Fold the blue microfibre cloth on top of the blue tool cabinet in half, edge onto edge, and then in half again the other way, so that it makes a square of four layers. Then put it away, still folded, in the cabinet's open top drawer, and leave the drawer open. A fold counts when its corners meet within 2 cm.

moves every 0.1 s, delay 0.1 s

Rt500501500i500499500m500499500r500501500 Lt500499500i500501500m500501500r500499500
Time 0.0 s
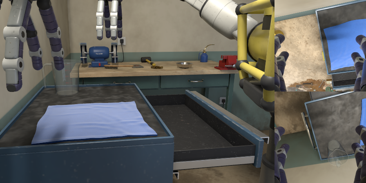C514 R469504547500600500496500400202t530383735i529616735m471616735r471384735e560442619 L440520388500600500503500600202t529617735i529383735m471383735r471617735e528454312

R500501498500503500500t500512500i500488500m500488500r500512500 L502501501500496500500t500488500i500512500m500512500r500488500
R500502495500508500500 L505502503500489500500
R499506489500515500500t500510499i500489499m500489499r500511499 L509505505500480500500t500490500i500511500m500511500r500489500
R498510481500520500500t500506499i500490499m500490499r500510499e496494487 L513507508500473500500t500494500i500511500m500511500r500489500
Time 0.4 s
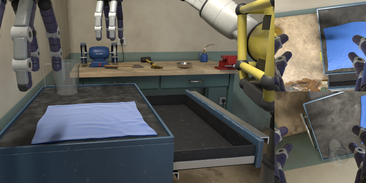C514 R469505545500600500484500401182t530396735i529603735m471603735r471396735e560442617 L442521389500600500486500599183t529604735i529396735m471396735r471604735e529454311

R497515470500523500500t500505500i500489500m500489500r500511500e493493480 L516509511500469500500t500495500i500511500m500511500r500489500
R496520460500525500500t500506500i500488500m500488500r500512500e489494474 L519510512500467500500t500494500i500511500m500511500r500489500e508491498
R495520452500525500500t500508500i500488500m500488500r500513500e486495469 L521511513501466500500t500493500i500511500m500511500r500489500e508491497
R494516449500525501500t500508500i500488500m500488500r500512500e486494465 L522511514501466499500t500492500i500511500m500511500r500489500e508492497
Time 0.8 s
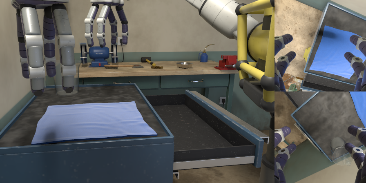C514 R467513529501600501449501414159t529404734i529589734m471589734r471411734e555439606 L449525394499600499441500581161t529596735i529410735m471410735r471590735e532450310

R494512445500525501500t500508500i500488500m500488500r500512500e486493460 L523511515502466499500t500492500i500511500m500511500r500489500e507492497
R494509442499525501500t500509500i500488500m500488500r500512500e487493456 L524512515501466499500t500492500i500511500m500511500r500489500
R494508441499524501500t500509500i500488500m500488500r500512500e488494454 L524511515501468500500t500491500i500511500m500511500r500489500
R494509440499522501500t500510500i500488500m500488500r500512500e489497453 L523512515501470499500t500491500i500511500m500511500r500488500
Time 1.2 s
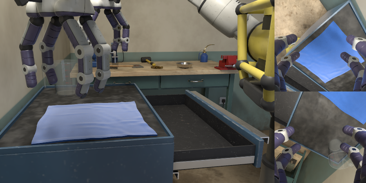C514 R465517506501600501420502439133t529416734i529574734m471574734r471426734e549436586 L459530400499600499409500541136t529585735i529424735m471424735r471576735e535446311

R494515442499520502500t500510500i500488500m500488500r500512500e489500455 L522511514502472499500t500491500i500512500m500512500r500488500
R494522444499519502500t500510500i500488500m500488500r500512500e489504458 L521512514502474499500t500491500i500512500m500512500r500488500
R494530449499516502500t500510500i500488500m500488500r500512500e489509463 L519510512501479499500t500490500i500512500m500512500r500488500
R495536454498513502500t500511500i500488500m500488500r500512500e488512466 L518509512501482499500t500490500i500512500m500512500r500488500e501499500
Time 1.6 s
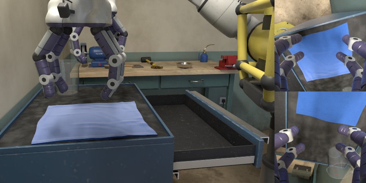C514 R462526482502600502406502465105t529429734i529559734m471559734r471441734e543438565 L468535406499600499400499503109t529573735i529438735m471438735r471562735e537442311

R495540459498511502500t500512500i500488500m500488500r500512500e489514472 L515507511501485499500t500489500i500512500m500512500r500488500e497509496
R496541464498509502500t500512500i500488500m500488500r500512500e490515477 L513507508501487499500t500489500i500512500m500512500r500488500e495510495
R497535473499506502500t500512500i500488500m500488500r500512500e492513483 L510505506501491499500t500488500i500512500m500512500r500488500e498505497
R498525483498503502500t500512500i500495500m500495500r500505500e494508491 L507504505501495499500t500488500i500512500m500512500r500489500
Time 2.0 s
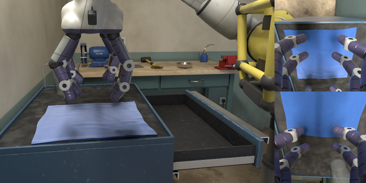C514 R461542467501600502402502480075t529444734i529545735m471545735r471456734e538445552 L474538410499600499402499482080t529559735i529453735m471453735r471547735e537444311

R499514491498501501500t500512500i500495500m500495500r500505500 L504501503t500488500i500506500m500506500r500494500
Rt500512500 Lt500487500i500504500m500504500r500496500
Rt500502500i500493499m500493499r500506499 Lt500499499i500502499m500502499
Rt500511497i500479495m500480495r500520495 Lt500493498i500514497m500514497r500486497
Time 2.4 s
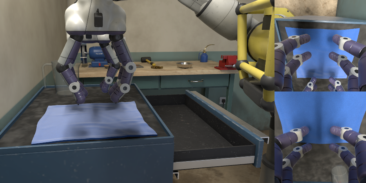C514 R460546464501600501402501481056t529458734i529539734m471539734r471461734e537446551 L475538410500600500402500481059t529545735i529460735m471460735r471540735e536444311

Rt500505499i500494499m500494499r500506499 Lt500495500i500501500m500501500r500499500
Rt500502501i500506502m500506502r500495502 Lt500489498i500510497m500510497r500490497
Ri500512503m500512503 Lt500498501i500494501m500494501r500506501
hold
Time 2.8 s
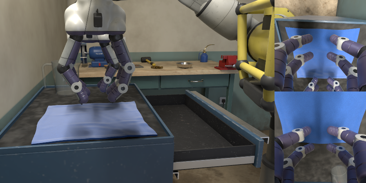C514 R460546464500600500402500481051t529461734i529537734m471537734r471463734e537446552 L475538410500600500402500481044t529537733i529468732m471468732r471532733e536444311

Rr500497500
Li500497501m500497501
hold
hold
R500501499 L498505503
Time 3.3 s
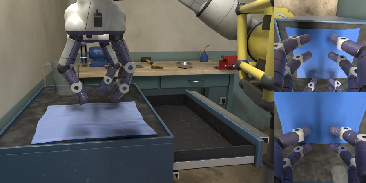C514 R460546464500600500402500481053t529460735i529539735m471539735r471461735e537446552 L475538410500600500402500481053t529540735i529461735m471461735r471539734e536444311

R500503499 L494512507
R500508499 L491520510
R500512499 L490525512
R500516499 L492528510
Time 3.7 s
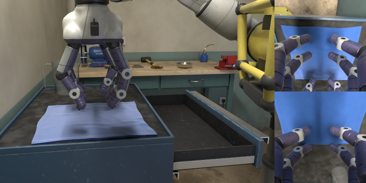C514 R460549464501600500402501481053t529460735i529539735m471539735r471461735e537447552 L472546414501600500402501481053t529540735i529461735m471461735r471539734e532446315

R500518500 L494529506
R500520500e497505501 L496528503
R500520500e498504501 L499524501
R501518500 L500518500
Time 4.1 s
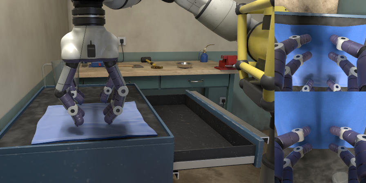C514 R460557464501600500402501481053t529460735i529539735m471539735r471461735e535450552 L470557416501600499402501481053t529540735i529461735m471461735r471539734e527450317

R501515500 L501513499
R500509500 L500508500
L500504500
hold
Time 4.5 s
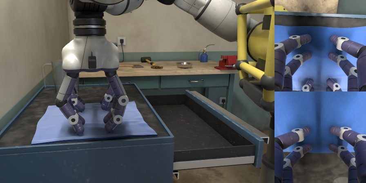C514 R461561464501600500402501481053t529460735i529539735m471539735r471461735e534452552 L470562416500600500402500481053t529540735i529461735m471461735r471539734e527451316

hold
hold
R500501500
R500503500 L500502500
R500504500 L500503500
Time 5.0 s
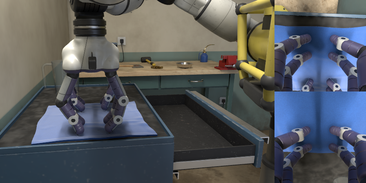C514 R461562464500600500402500481053t529460735i529539735m471539735r471461735e534452552 L470561416500600500402500481053t529540735i529461735m471461735r471539734e527452316

R500504500 L500504500
R500504500 L500504500
Rt500501500i500501500 Lr500501501
L500503500
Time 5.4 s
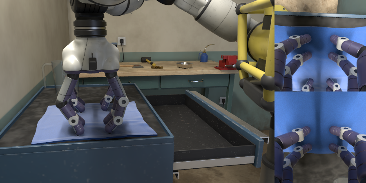C514 R461562464500600500402500480053t529461735i529539734m471539734r471461734e534452552 L470562416500600500402500481053t529540735i529461734m471461734r471539735e526452316

Li500499500m500499500
hold
Lr500502500
Rt500502499i500500501m500499500r500501500 Lt500498499i500500501m500500501r500499500
R499504500t500504499i500496499m500495499r500505499 L499503500t500496499i500504499m500504499r500495499
R498504500t500509498i500488497m500488497r500512497 L498503500t500491498i500512497m500512497r500487497
R497504500t500516495i500476493m500476493r500524493 L497503499t500483495i500525492m500525492r500475492
R497503499t500524492i500467488m500467488r500533488 L497503499t500476492i500534488m500533488r500467488
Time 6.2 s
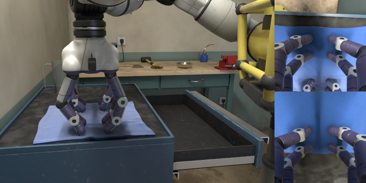C514 R460563464500600500402500480031t529471732i529527731m471527731r471473731e534453552 L469562416500600500402500481031t529529732i529473731m471473731r471526731e526452316

R497502499t500521493i500471489m500471489r500529489 L497502499t500479493i500529489m500529489r500471489
R497501499t500511498i500487497m500487497r500513497 L497501500t500490498i500513497m500513497r500487497
R497502500t500503501i500498502m500496501r500505501 L497501500t500498501i500501502m500505500r500495500
R497503499t500500502i500502503m500500502r500500502 L497502499t500501503i500497504m500501502r500499502
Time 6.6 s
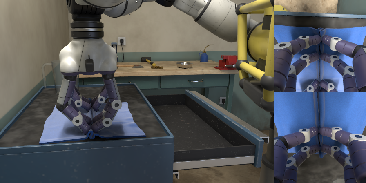C514 R459563463501600500402501481003t529483730i529511728m471513728r471486729e533454551 L468563416500600500402500481001t529517729i529490727m471486728r471513729e526453316

R496505499t500499502i500504503m500502502r500499502 L496503499t500502502i500495503m500499501r500501501
R496505499t500492504i500511506m500511506r500489506 L496503499t500509505i500488507m500489506r500510506
Rt500497503i500506505m500506505r500489505 L497504499t500503504i500493506m500489505r500505505
R498505500t500499503i500503504m500503504 L498504499
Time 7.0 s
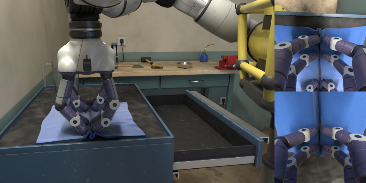C514 R457563463501600500402501481013t529479733i529518733m471519733r471482732e532455550 L467562416500600500402500481010t529521733i529485732m471479733r471518733e525453317

Ri500499502m500499502 Lt500498501i500498503r500499501
R499505499t500503501i500500501m500499501 L500506499t500495498i500504499m500508498r500493498
Rt500506497i500492497m500493497r500508498 L500505499t500485493i500519492m500524491r500478490
R500505500t500517493i500477490m500478490r500524491 L500504499t500476489i500532484m500536484r500466483
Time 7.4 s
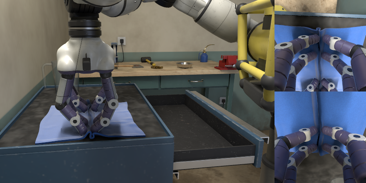C514 R457562463501600500402500480007t529482734i529515733m471516733r471478733e533455550 L467562415500600500402500481001t529515732i529489731m471484732r471511731e525453317

Rt500523489i500466483m500467484r500535485 Lt500480491i500528486r500472486
Rt500519491i500472486m500474487r500527488 Lt500482492i500525488m500526488r500475488
Rt500523489i500467483m500468484r500532485 Lt500478489i500532483m500532484r500469483
Rt500524488i500466481m500467482r500533483 L499504499t500477489i500533483m500534483r500468482
Lt500476489r500467482
Rt500525488i500465481m500467482r500534483
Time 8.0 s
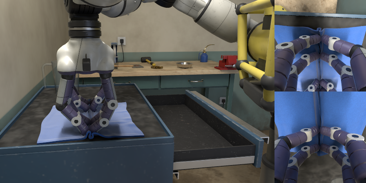C514 R457563463501600500402501481000t529486732i529511732m471511731r471486731e532455551 L467562415500600500402500481000t529513732i529489731m471486732r471510731e525453317

Lt500476488i500534482
Lm500534482
Li500535482
Rt500521490i500470484m500471485r500530486 Lt500479490i500530485m500530485r500471485
R500504499t500510496i500486494m500487495r500515495 Lt500491496i500514494m500516494r500487494
R501504500t500497501i500505501m500505502r500498502 L501504500t500504501i500495501m500498501r500506501
R502504500t500495502i500509503m500508503r500495503 L502504500t500506502i500492503m500495503r500510503
R503504500t500489502i500515503m500514503r500489503 L503504500t500512503i500485504m500489503r500516503
R504504500t500492502i500511503m500510503r500491503 L504503500t500508502i500486504m500491503r500512503
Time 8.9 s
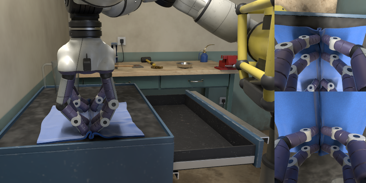C514 R458562463500600500402500481011t529481734i529518733m471518733r471483733e533455551 L467562416500600500402500481009t529519734i529485732m471482733r471518733e525452317

R504505500t500487502i500516502m500516502r500484502 L504504500t500513502i500480504m500485502r500516502
R504505501500500500500t500492501i500511501m500510501r500489501 L504505500t500507501i500485503m500490501r500509501
R504505501t500487501i500516501m500516501r500484501 L504505500t500512501i500481503m500486501r500514501
R504504501 L504504500t500508500r500509501
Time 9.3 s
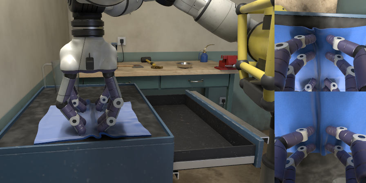C514 R460562464500600500402500481036t529470735i529531734m471530734r471470734e533454552 L469562416500600500402500481034t529530735i529471734m471470735r471531735e526452316

R503504501t500489500i500513500m500513500r500487501 L504504500t500511499i500483501m500488500r500512500
R503504500i500508500m500508500 L504504500
R503504500t500503499i500496499m500496499r500503499 Lt500501500i500498500m500498500r500502500
Rt500515497i500480496m500481496r500518496 Lt500487498i500517497m500516497r500484497
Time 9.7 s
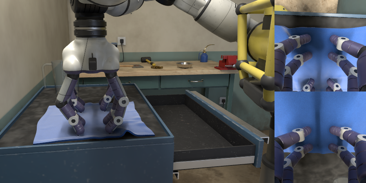C514 R461562464500600500402500481050t529463734i529538734m471538734r471464734e534453553 L470562416500600500402500481054t529539734i529460734m471462734r471538734e526452316

Rt500525492i500465489m500466489r500532489 Lt500476493i500533490m500532490r500468490
Rt500528489i500460484m500460484r500539484 Lt500469489i500544483m500543483r500457483
Rt500516494i500477491m500477491r500523491 Lt500480493i500529489m500528489r500472489
Rt500507500i500492499m500489498r500511498 Lt500491499i500511497m500514496r500486496
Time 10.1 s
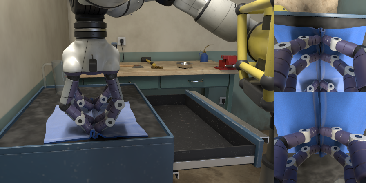C514 R461563464500600500402500481000t529485728i529510726m471513727r471487727e533453553 L470563416500600500402500481001t529516728i529490726m471488727r471512727e526452316

R501500500i500493499m500490498r500510498 Li500510497
Ri500493499m500490498r500510498 Lt500492498i500510497m500513496r500488496
Rt500508497i500491497m500488496r500512496 Lt500491497i500512496m500514495r500486495
Rt500506499i500494499m500491498r500509498 Lt500493498i500508498m500510497r500490497
Rt500502501i500499501m500496500r500504500 Lt500497500i500503500m500505499r500495499
Rt500499502i500502502m500499501r500501501 Lt500499501i500499502m500501501r500499501
Ri500502501m500501501r500499501 Lt500501501i500497502m500499501r500501501
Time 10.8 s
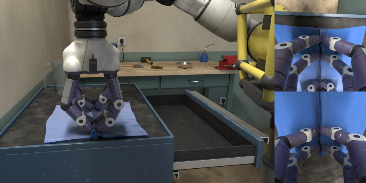C514 R461563464500600500402500481002t529486732i529513731m471514731r471487731e534453553 L470563416500600500402500481003t529516732i529488730m471487731r471513731e526452316

Rt500498502i500503502m500502502r500498502 Li500496503m500498502r500502502
Ri500504502m500503502r500497502 Lt500502502i500496503m500497502r500503502
Rt500498501 Lt500502502i500496502m500497502r500503502
L500502500m500497501
Rt500498501i500502501m500502501r500498501 Li500498501m500498501
Li500498501r500502501
Ri500502501m500502501r500497501 Lm500498501
Rt500497501i500504501m500504501r500496501 Lt500503501i500496501m500496501r500504501
Rt500488502i500512502m500512502r500488502 Lt500511502i500489502m500488502r500512502
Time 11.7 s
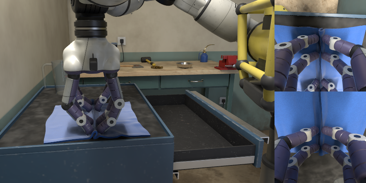C514 R461562464500600500402500481007t529484733i529516733m471516733r471484733e534453553 L470562416500600500402500481008t529517733i529483733m471484733r471516733e526452316

Rt500479501i500520501m500520501r500480501 Lt500519501i500481501m500480501r500521501
Rt500479501i500520501m500520501r500479501 Lt500520501i500480501m500479501r500521501
Rt500483500i500517501m500517501r500482501 Lt500516500i500483500m500482500r500518500
Rt500489500i500513501m500513501r500487501 Lt500511500i500487501m500487501r500513501
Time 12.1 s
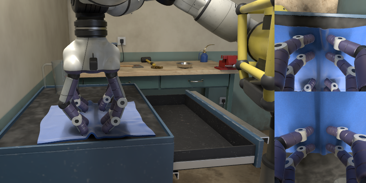C514 R461562464500600500402500481044t529465734i529534734m471534734r471466734e534453553 L470562416500600500402500481045t529536734i529466734m471466734r471535734e526452316

Rt500491500i500510501m500511501r500489501 Lt500507500i500490501m500489501r500510501
Ri500509501
Rt500502500i500497500m500498500r500502500 Lt500497499i500504499m500504499r500496499
Rt500512498i500484497m500484497r500516497 Lt500487497i500519496m500519496r500482496
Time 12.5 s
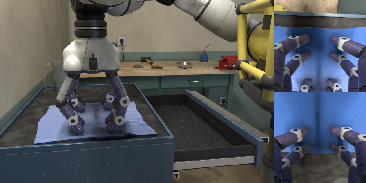C514 R461562464500600500402500481060t529456734i529541734m471542734r471459734e534453553 L470562416500600500402500481059t529543734i529458734m471458734r471542734e526452316

Rt500522494i500469491m500469491r500531491 Lt500477494i500533490m500533490r500468490
Rt500526492i500464487m500464487r500536487 Lt500476493i500534488m500534488r500466489
Rt500516496i500479493m500478493r500521493 Lt500486496i500519494m500520494r500480494
Rt500504501i500497501m500495501r500504501 Lt500496501i500502502m500504501r500496501
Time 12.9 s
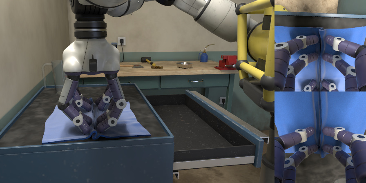C514 R461563464500600500402500481002t529481727i529508724m471514726r471487726e533453553 L470563416500600500402500481002t529519728i529491724m471486726r471514726e526452316

Ri500502504m500496502r500503502 Lt500499502i500498504m500503502r500497502
R500499500t500499502i500504504m500499502r500501502 L500499500t500500502i500496504m500501502r500499502
R500497500t500494503i500511505m500508503r500493503 L500497500t500507503i500489504m500493503r500507503
R500496500t500488505i500519506m500516505r500484505 L500496500t500512504i500482505m500484504r500515504
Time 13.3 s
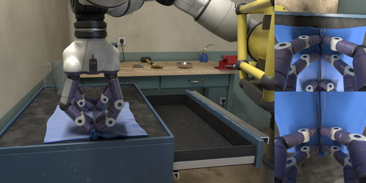C514 R461563464500600500402500481006t529480730i529512729m471514730r471485730e534453553 L470563416500600500402500481006t529519730i529487729m471485730r471515730e526452316

R500496500t500492504i500514505m500513505r500488505 L500495500t500508504i500487505m500488505r500512505
R500497500t500490502i500516503m500515503r500485503 Lt500511502i500485503m500485503r500515503
hold
Rt500495500 L500500500
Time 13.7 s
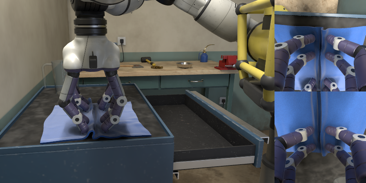C514 R461561464500600500402500481038t529467735i529531735m471531735r471469735e534453553 L470561416500600500402500481038t529533735i529469734m471469734r471532734e527452316

Lr500502500
hold
hold
hold
R499500500500500498500 L500501500500500498500
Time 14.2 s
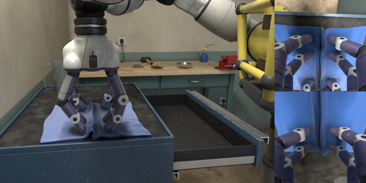C514 R461561464500600500402500481046t529465735i529536735m471535735r471464735e534453553 L470561416500600500402500481046t529536734i529464734m471465734r471536734e527452316

R499499500501500496500 L499501500501500497500
R498500500501501496500 L498501500501499496500
R499501499501501496500 L499501499501499495500
R499500500501500496500 L499501500501500495500
